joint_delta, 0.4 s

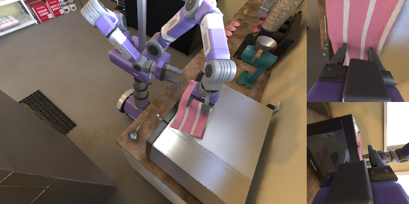R joints -38 62 28 113 -51 -44 -94, 148 399 296, -27 96 -3, -1 3 100, 60. L joints -80 -11 -123 87 -25 73 148, 260 563 305, 0 0 -100, -14 99 0, 66. Torso joints 361. Camera 648 576 825, -46 -29 -84, -61 79 6

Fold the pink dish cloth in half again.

R500500500499499501502500 L503512499520508490528501
